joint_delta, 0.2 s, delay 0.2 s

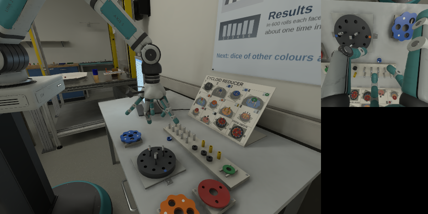R joints 14 36 102 0 42 -64, 584 -134 169, 0 0 -100, 64 77 0, 67, tips 0 -42 147, 113 -36 129, 24 34 146, -24 34 146, -113 -36 129. Torso joints 671. Base. Camera 464 -688 436, 24 90 -37, 96 -27 -3

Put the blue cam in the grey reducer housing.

R480567455499477603501t500500500i500500499m500500500r500500500l500500499
